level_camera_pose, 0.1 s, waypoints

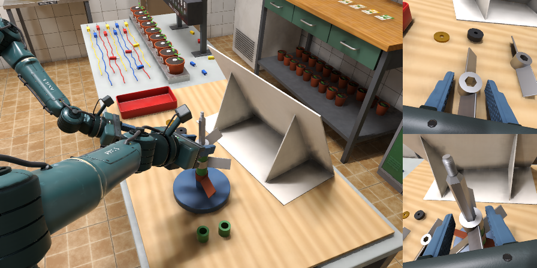R 0 479 550, 55 50 67, 78 0 -63, 47. L -187 628 751, 83 50 23, 26 1 -96, 48. Camera 656, 0 63 77, 100 0 0
R500620387555550567578500437047 L453657438583550523526501404048

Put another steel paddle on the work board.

R500620387555550567577500437038 L453657438583550523526500403048
